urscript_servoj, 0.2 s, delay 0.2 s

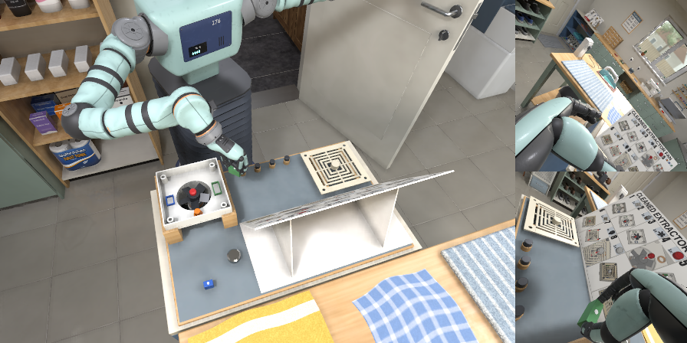R joints 67 63 -42 107 93 -85 54, 555 -184 998, 0 0 -100, 90 44 0, 17, tips 13 19 104, 13 60 105, 5 37 53. L joints 19 84 36 93 -88 83 -121, 468 415 1278, 31 -95 -10, -86 -32 40, 81, tips 13 10 103, 18 -89 104, 3 -89 105. Torso joints 220. Base. Camera 984 -410 1630, -49 34 -80, 58 82 -1
servoj([1.1777, 1.1015, -0.7408, 1.8656, 1.6189, -1.4851, 0.9443]) # right
rq_move(200) # right
set_thumb([0.013, 0.019, 0.104]) # right
set_index([0.013, 0.060, 0.105]) # right
set_middle([0.005, 0.037, 0.053]) # right
servoj([0.3380, 1.4652, 0.6240, 1.6223, -1.5306, 1.4508, -2.1111]) # left
rq_move(0) # left
set_thumb([0.013, 0.010, 0.103]) # left
set_index([0.018, -0.089, 0.104]) # left
set_middle([0.003, -0.089, 0.105]) # left
set_torso([0.220])
set_base([0.000, 0.000, 0.0000])

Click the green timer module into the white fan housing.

servoj([1.2180, 1.1614, -0.7985, 1.9434, 1.5527, -1.6046, 1.3396]) # right
rq_move(249) # right
set_thumb([0.014, 0.034, 0.100]) # right
set_index([0.015, 0.044, 0.101]) # right
